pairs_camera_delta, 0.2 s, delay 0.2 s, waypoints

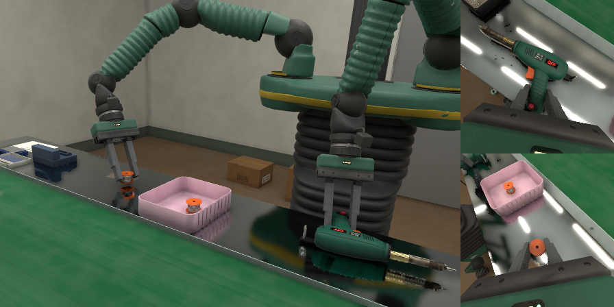R -269 54 948, 31 94 -17, -77 14 -62, 34. L 230 150 765, -11 99 -10, -99 -9 12, 38. Camera 373, 5 -95 -29

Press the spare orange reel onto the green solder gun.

R: position x=+22 y=-42 z=-25 rotation rx=+0.1 ry=-0.1 rz=+0.0 grip=-34 | L: position x=+1 y=-1 z=+1 rotation rx=-0.4 ry=+0.2 rz=+0.3 grip=-10
